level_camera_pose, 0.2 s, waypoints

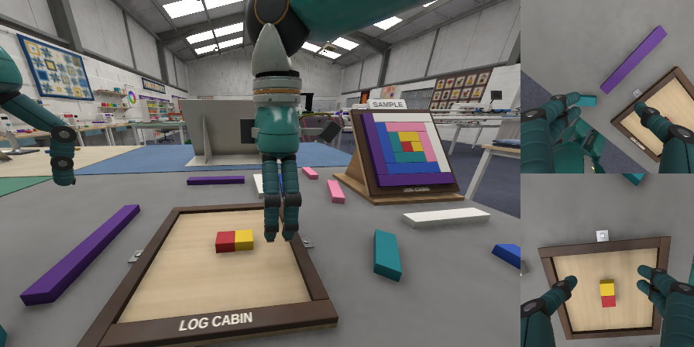R 20 140 235, 0 100 0, 7 0 -100, 85, tips 0 -52 146, 12 50 147, -12 50 147. L -272 71 164, -1 100 1, 66 0 75, 75, tips 0 47 145, 12 -45 146, -12 -45 146. Base. Camera 216, 0 33 94, 100 0 0
R505535309500600500507500400085t500500500i500500500m500500500 L432518291499600501566500575075t500500500i500500500m500500500 B500500500

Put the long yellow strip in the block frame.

R517534307500600500506500400086 L432518291499600501566500575076
